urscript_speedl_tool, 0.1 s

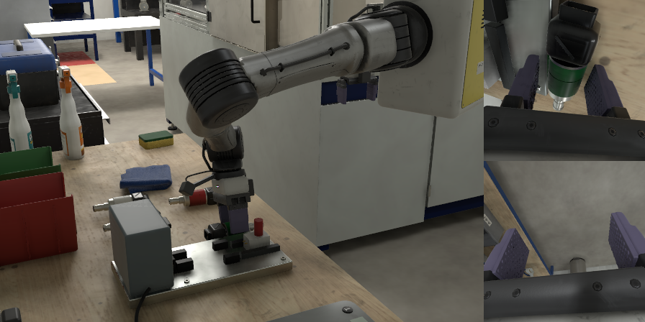R 350 476 1830, 0 100 0, 93 0 37, 94. L -25 574 1154, 10 96 -28, -34 29 89, 54. Base. Camera 604, -1 35 94, 100 2 0

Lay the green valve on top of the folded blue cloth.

speedl(in_tool([0.000, 0.000, 0.000, 0.00, 0.00, 0.00]), a=5) # right
rq_move(0) # right
speedl(in_tool([-0.001, 0.000, 0.013, 0.00, 0.00, 0.00]), a=5) # left
rq_move(109) # left
set_base([0.000, 0.000, 0.00])
